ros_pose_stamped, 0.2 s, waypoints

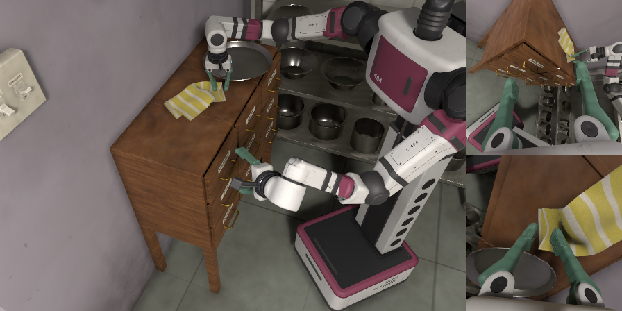R 442 -462 942, -2 -1 -100, 90 -44 -1, 24. L 549 -5 1007, 15 -87 -47, -12 -49 87, 100. Camera 813 620 1818, -24 -63 -74, -92 38 -3
right_pose: {position: {x: 0.4418, y: -0.4616, z: 0.9422}, orientation: {x: -0.849, y: -0.529, z: 0.010, w: 0.002}}
right_gripper: {position: 0.0236}
left_pose: {position: {x: 0.5492, y: -0.0047, z: 1.0073}, orientation: {x: 0.857, y: -0.011, z: 0.095, w: 0.506}}
left_gripper: {position: 0.1000}

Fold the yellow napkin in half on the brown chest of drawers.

right_pose: {position: {x: 0.4454, y: -0.4646, z: 0.9420}, orientation: {x: -0.807, y: -0.590, z: 0.006, w: 0.001}}
left_pose: {position: {x: 0.5492, y: -0.0042, z: 1.0071}, orientation: {x: 0.857, y: -0.011, z: 0.095, w: 0.506}}
